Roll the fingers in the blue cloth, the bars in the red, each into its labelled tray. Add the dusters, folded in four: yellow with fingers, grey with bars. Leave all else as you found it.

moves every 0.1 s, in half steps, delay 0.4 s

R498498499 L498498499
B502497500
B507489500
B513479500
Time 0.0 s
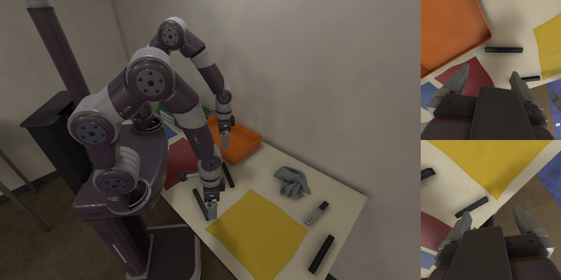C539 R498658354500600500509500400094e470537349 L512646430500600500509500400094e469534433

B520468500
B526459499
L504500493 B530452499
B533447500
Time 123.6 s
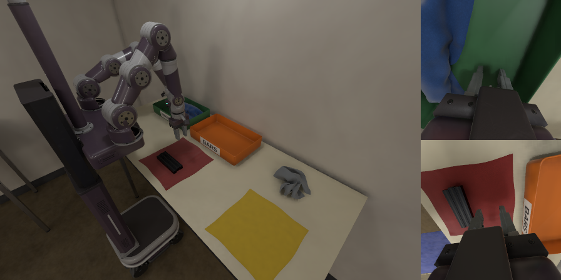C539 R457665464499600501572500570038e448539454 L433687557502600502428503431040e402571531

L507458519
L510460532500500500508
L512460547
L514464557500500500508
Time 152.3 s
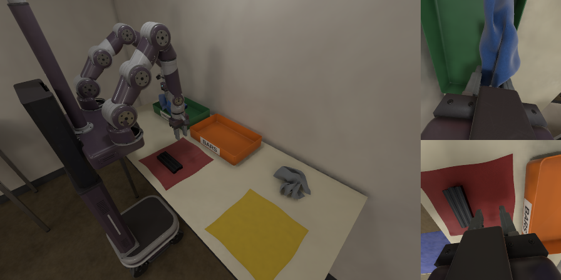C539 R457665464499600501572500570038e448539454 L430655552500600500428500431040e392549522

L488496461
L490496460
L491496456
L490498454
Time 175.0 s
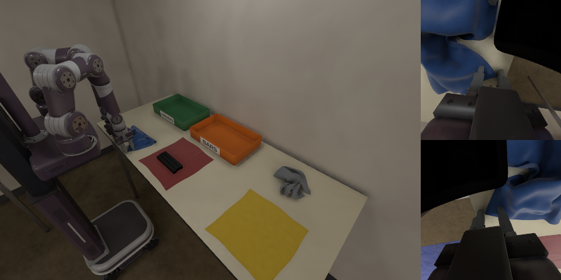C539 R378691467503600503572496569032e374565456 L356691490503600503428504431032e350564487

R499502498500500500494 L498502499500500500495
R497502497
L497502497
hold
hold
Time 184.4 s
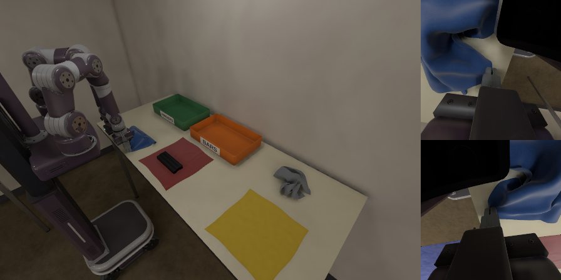C539 R377691466503600503572496569002e373565455 L355691490503600503428504431002e348564487

Re499504489
Re497504487
Re498504485
Re496504482
Re497506481
Re496506476
Re494508469
Re493508463
R500500500e490510452
R506490500e495502449 L497488503
R509480498499500504500 L495476509499500502500
R507472496496500507500 L494470515
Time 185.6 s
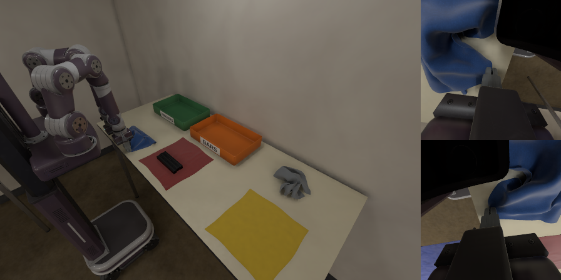C539 R377691466503600503572496569002e373565455 L355691490503600503428504431002e348564487

R511466497 L493470517499500502500
R516458502 L495470519
R518464501499500504500 L496470522499500502500
R522468502498500501500e513476489 L497472526
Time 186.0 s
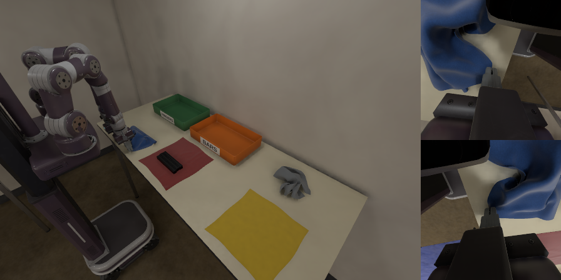C539 R379689467505600503572494569002e374563451 L355688491503600502428504431002e347560489

R524468504498500501500 L499472527499500502500
R525470507498500501500 L499472527499500502500
R526472505 L499474527499500502500
R523474506498500501500 L499476529498500501500
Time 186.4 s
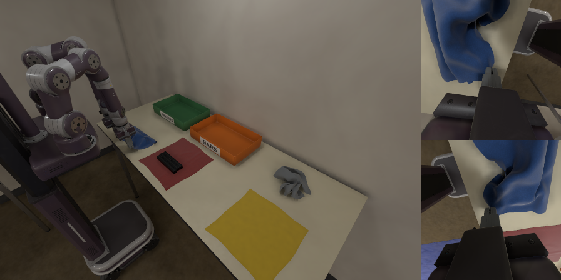C539 R383682467502600502572497569002e377556449 L354681496502600502428503431002e345554493

R521476508 L499478527
R518480509 L499480527499500502500
R518482511 L498484524
R516486510 L500486523
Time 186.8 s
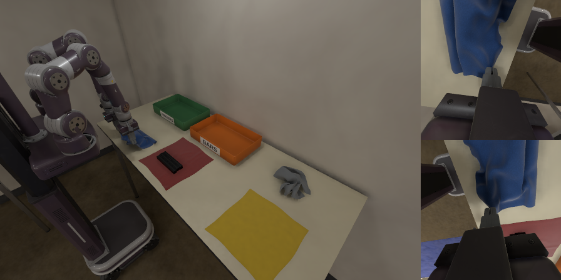C539 R388677468501600501572499569002e379553446 L354676501501600501428501431002e346550497

R516486510 L500486523
R512488508 L500490516
R507492504 L499494512
hold
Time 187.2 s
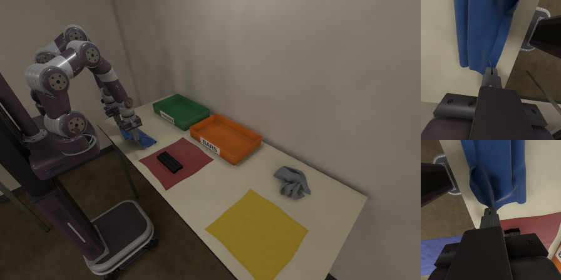C539 R392672470500600500572500569002e381551445 L355672507500600499428500431002e345546502

R500498500
hold
hold
hold
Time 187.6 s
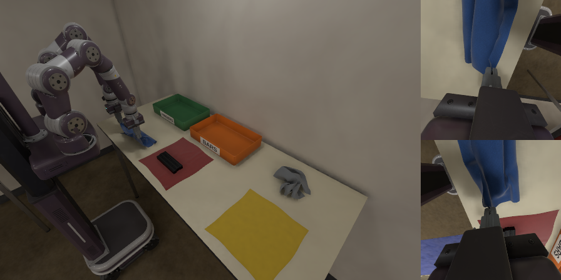C539 R395670472500600500572500569002e382550445 L355670512500600500428500431002e343544504

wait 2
R510486503 L504484507
R520474510 L509472519
R527470514 L512470524
R528474518 L516474525
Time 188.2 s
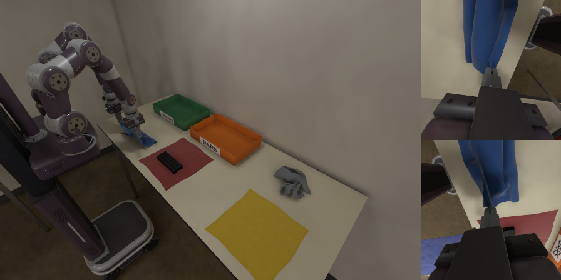C539 R395670472500600500572500569002e382550445 L355670512500600500428500431002e343544504

R530478520 L519478528
R531480523 L523482531
R533484525 L527484532
R536486526 L530486533
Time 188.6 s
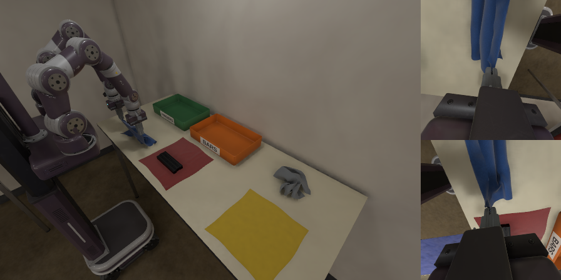C539 R400665475500600500572500569002e383548443 L358664516500600500428500431002e340541504

R540488529 L534488536
R543490532 L537490539
R543492534 L539492541
R544496537 L539498541
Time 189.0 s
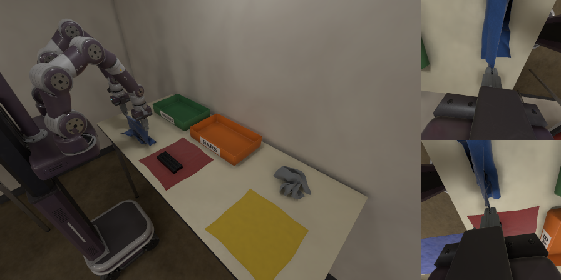C539 R406662480500600500572500569002e385548444 L363661522500600500428500431002e339541505

R542504536 L539506541
R542514536 L541514540
R542526536 L541528540
R543538534 L541538540
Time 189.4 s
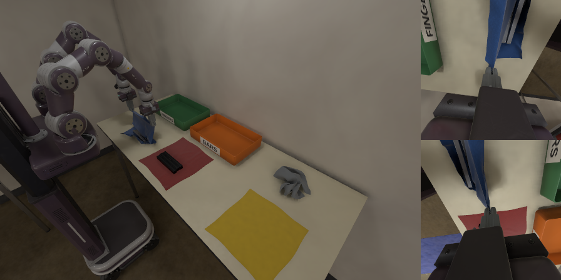C539 R415660488499600500572500569002e390551448 L371660531500600499428499431002e341543507

R539544533 L539542540
R537544533 L536542537
R536546528 L530544533
R535548524 L527546530
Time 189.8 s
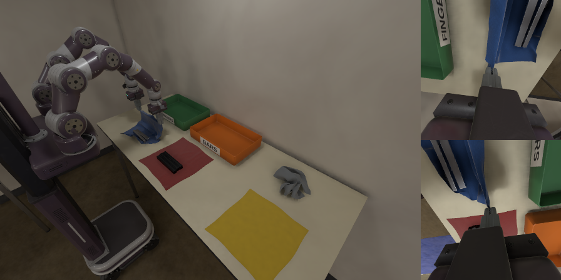C539 R424664496499600500572501569002e395557453 L380664539500600499428499431002e346550512

R532550521 L524548525
R528550518 L522546525
R521538514 L516536519
R512526509 L509524513
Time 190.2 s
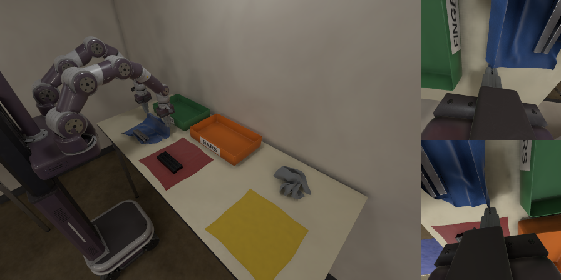C539 R432674503499600500572501569002e401569460 L387674547500600499428499431002e352561518

R506512502 L502512507
L498504501
hold
hold
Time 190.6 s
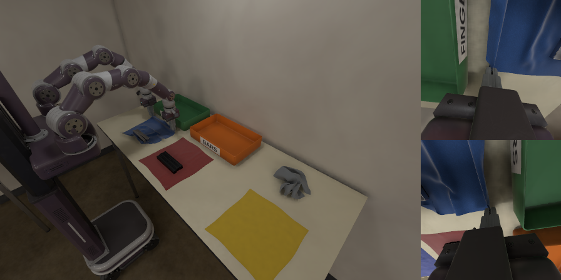C539 R437683508499600500572500569002e405580463 L392682551500600499428499431002e356572521

hold
R502506499 L498506506
R504512499 L502512509
R506514500 L506514510
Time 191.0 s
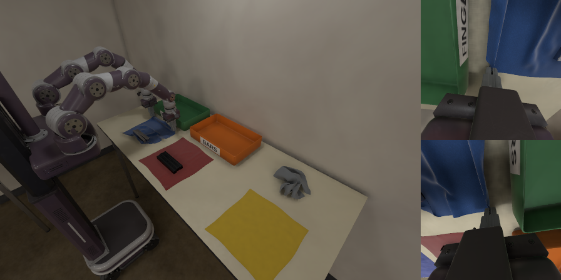C539 R437684508500600501572500569002e406582464 L393683552500600500428500431002e356574522

R506512500 L506514510
R506512502 L504512509
R506512502 L504512509
R503510503 L504512507
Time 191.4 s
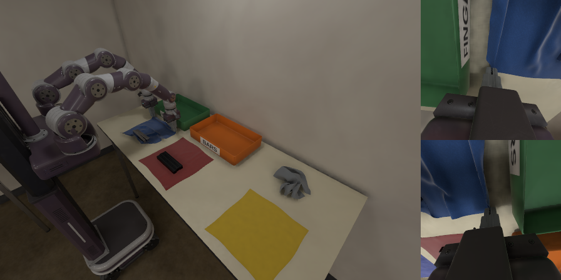C539 R438686508499600500572500569002e406584464 L394685553500600499428500431002e357576522

R503508503500500500514 L503512505502500501515
R501504502500500500507 L501508502502500501507
hold
hold
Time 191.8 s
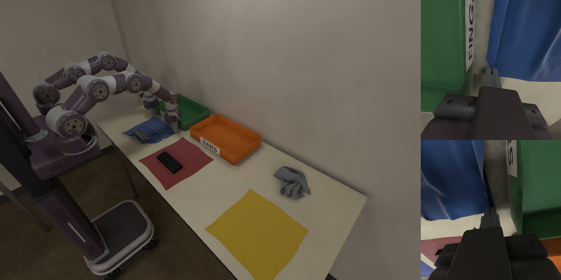C539 R439688509500600500572500569002e407587465 L395688555500600499428500431002e357580523

R497496497500500500509 L499496498501500498509
hold
R497494497500500500504 L497494497500500500514
R495484495 L497486497
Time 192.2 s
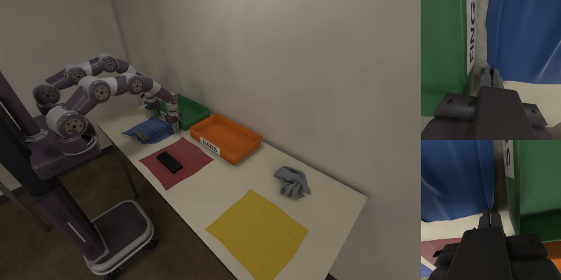C539 R440689510500600500572500569007e407589466 L396690555499600500428500431007e358583524

R494474492501500498506 L497474495500500500505
R492464492 L494462490
R489458489500500500504 L493456486500500500504
R482456483 L489454478
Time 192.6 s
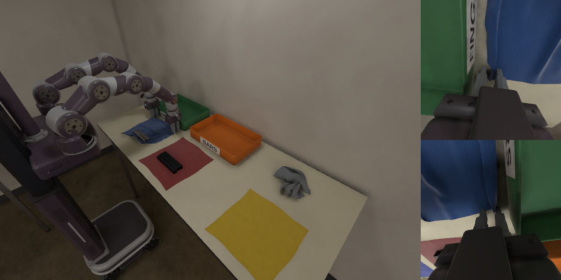C539 R439689510500600500572500569020e407589466 L396689555500600500428500431021e358582523

R476456475499500502505 L486456469500500500505
R466456466 L479454455
R458454458500500500505 L475452446500500500505
R453452452 L471452438
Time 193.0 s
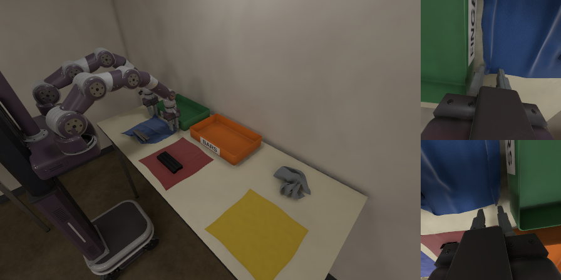C539 R438681508500600500572500569030e406582464 L395681553500600500428500431030e357576522

R451452452498500501505 L469454438498500501505
R454458455 L474458441
R459464460499500502504 L477464446499500502505
R469476469 L482474458
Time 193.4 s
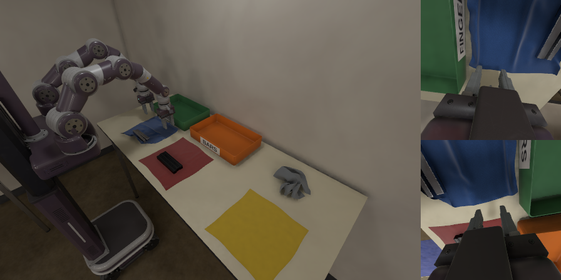C539 R431672501500600501572499569040e402569459 L391672544501600501428501431040e354563517

R477484479 L487482472
R487492488 L493490486
hold
hold
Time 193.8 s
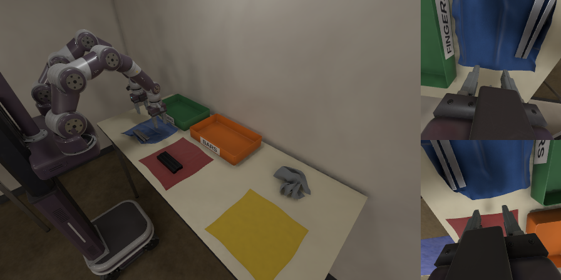C539 R422664492500600501572499569049e395557453 L386664533500600501428501431050e350552509

hold
hold
hold
hold
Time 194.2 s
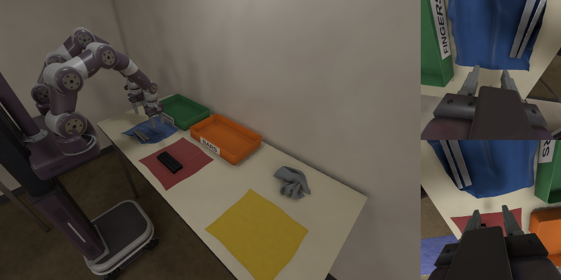C539 R420663490500600501572500569049e393554451 L384663530500600501428500431050e349549507

hold
R485500488 L475500485500500500497
R469500477 L450502472500500500505
R460500471 L439502465
R462500471 L441502464500500500497
R465502476 L447506465
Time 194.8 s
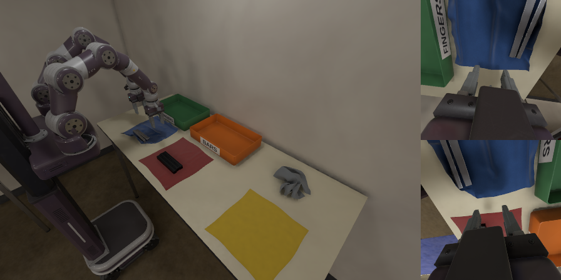C539 R419663490499600500572500569049e393554450 L383663529500600500428500431048e348549506

R465506476 L451510466
R467508477 L455510467
R469508477500500500504 L457510468499500502496
R465514476 L455516467500500500500
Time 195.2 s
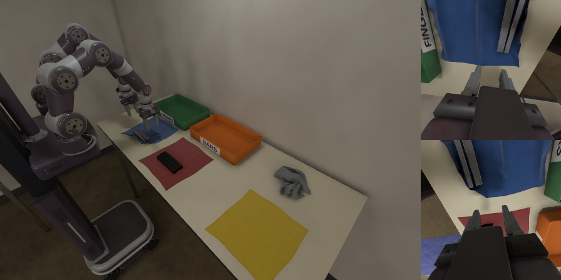C539 R411664484500600501572500569049e389551448 L371664522501600501428501431042e344544504

R464520478500500500503 L457522466
R464524480 L461530467501500498500
R467526483500500500503 L465532470501500498496
R473524484 L471528476502500499500
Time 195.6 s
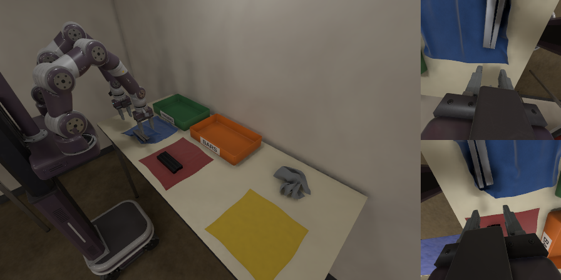C539 R405665480500600501572499569053e387550446 L363666516500600501428500431038e343543503

R478518488 L478520482502500499500
R488510492 L487512488
R495502497 L493504494e469510477
Le464506478
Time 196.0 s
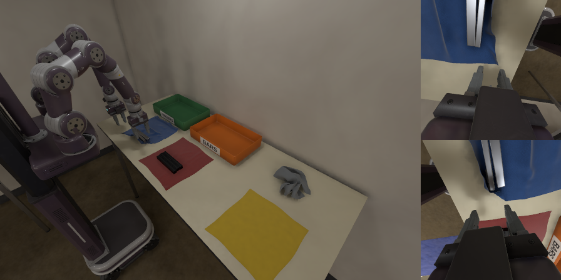C539 R399671476500600500572500569060e384551447 L355673510502600501428502431034e344546503

Le463506477
Le463506477
Le463506477
Le463506477
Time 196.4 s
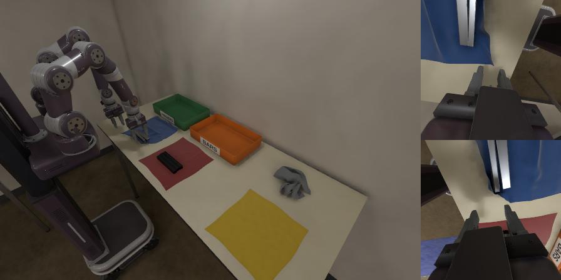C539 R396673475500600500572500569060e383553448 L353675508502600502428503431034e346548503

Le463506477
Le464506478
Le464506478
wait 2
R502498494500500500495 L510496501500500500504
R505496491 L521494499
R505494489 L525492499
R505494489500500500505 L525490499499500502500
R506494487500500500490 L523492500499500502505
R507492481 L515496500
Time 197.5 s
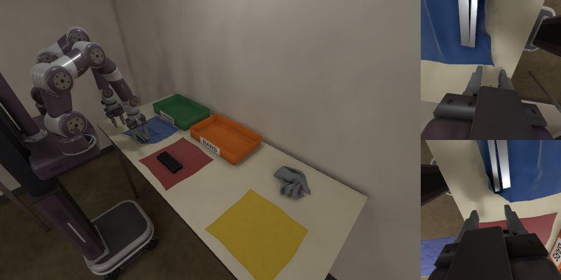C539 R397673475500600500572500569060e384553448 L355675508502600502428503431038e346548503

R510492480 Le516500502
R506494485
Le511498505
R499498498 Le511498505
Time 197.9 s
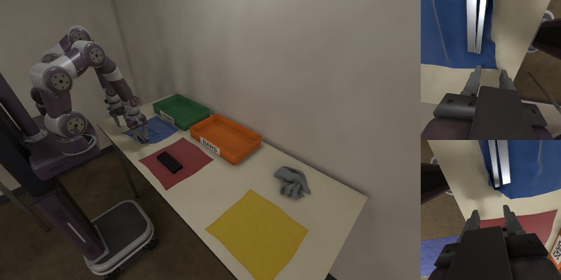C539 R398672473500600501572500569049e384552446 L360673508501600501428501431043e348547502

Le511498505
Le511498505
Le511498505
Le511498505
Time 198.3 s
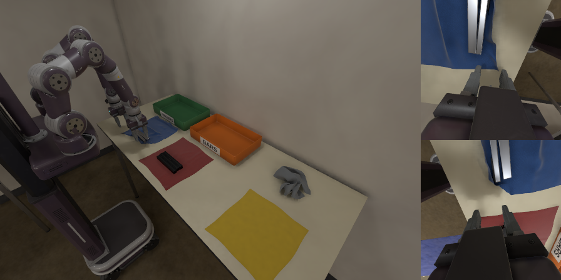C539 R399671470500600501572500569050e385550444 L360673508501600501428502431043e349547502

Le511498505
Le511498505
L498498499500500500500
hold
R499498496500500500497 L502498501500500500504
R503496488 L512496508
R509494482500500500497 L523492514
R512492478 L529492514499500502500
R511492476498498499497 L530494510
R511492476 L528496505
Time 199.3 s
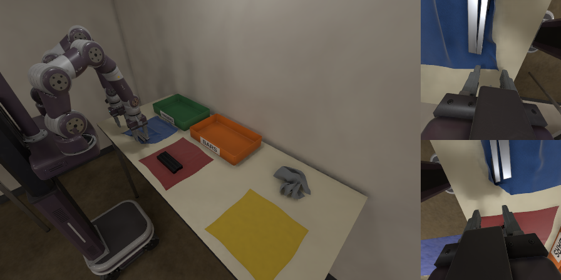C539 R400671470500600500572500569047e385550444 L361673509501600501428501431047e349547502

R510494480 L525496500500500500500
R506496487 L526498495
L530500487
L533504478
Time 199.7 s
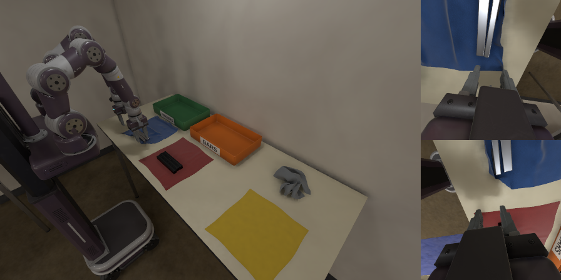C539 R402670466500600500572500569040e386549441 L366672512500600500428500431047e350547502

L536508473
L537510469
L534512468
L528514472
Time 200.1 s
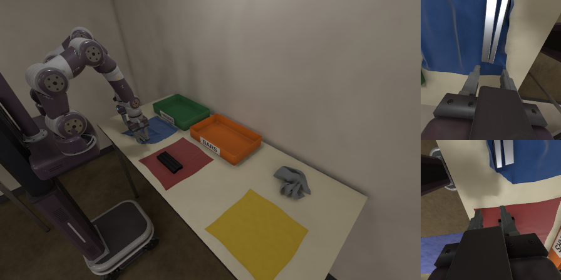C539 R403669463500600500572500570040e387548440 L372672511500600500428500431047e352549500

L522516479
L514524485
L511530490
L506532493
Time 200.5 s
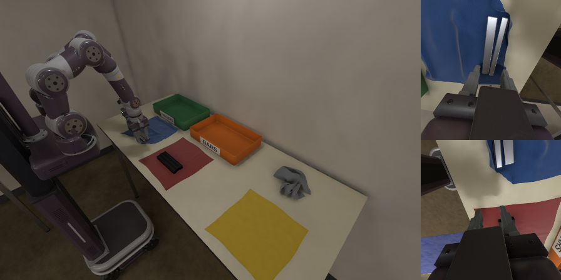C539 R403669463500600500572500570040e387548440 L381675504500600500428500431047e358553495

L503526495
L499514496
hold
hold
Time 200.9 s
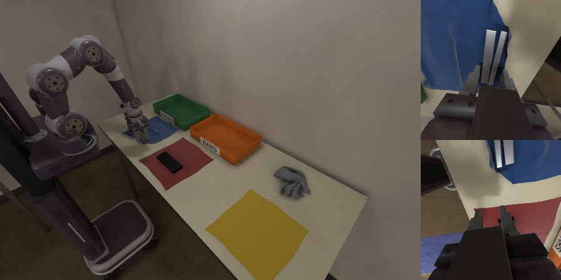C539 R403669463500600500572500570040e387548440 L384680502500600500428500431047e361557494

hold
hold
R498498499 L502504501
L501510502
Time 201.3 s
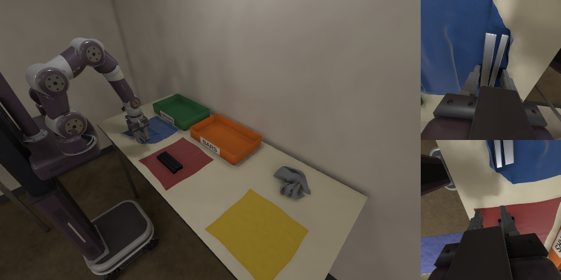C539 R403669463500600500572500570040e387548440 L384683501500600500428500431047e363560494

L501514502
L500514500
L500516500
L498516499
L498514499
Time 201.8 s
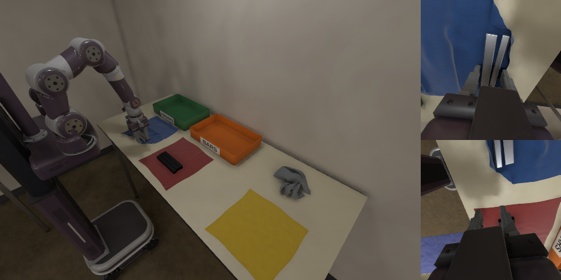C539 R403669463500600500572500570040e387548440 L385684501500600500428500431047e364561494

L496510499500500500496
L496506499
L497502497500500500495
L497498497
